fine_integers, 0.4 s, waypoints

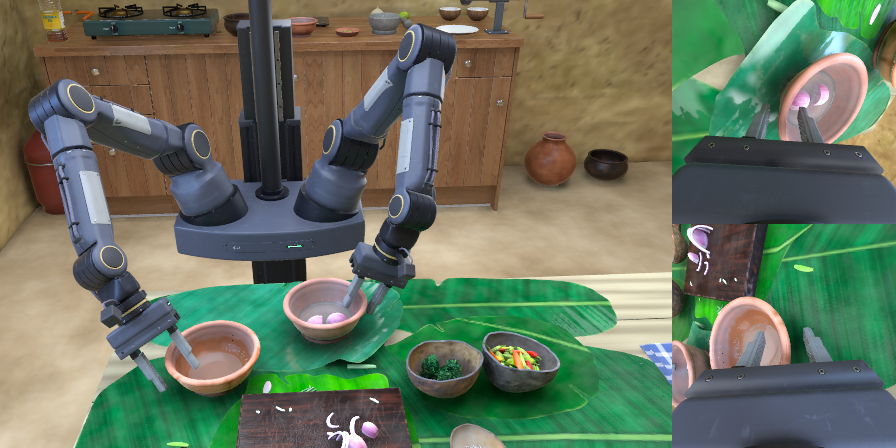R 607 -139 47, 36 53 -77, 30 -84 -45, 55. L 443 191 56, 3 -42 -91, 7 -90 42, 40. Camera 1387 99 761, -87 4 -48, 5 100 -1
60737,-13947,4675,-25316,-2690,-5890,5516,44300,19065,5581,27009,1107,201,3999

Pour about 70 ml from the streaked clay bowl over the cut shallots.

60524,-14144,5075,-25320,-2709,-5950,5510,44312,19260,5981,26991,1183,287,5659
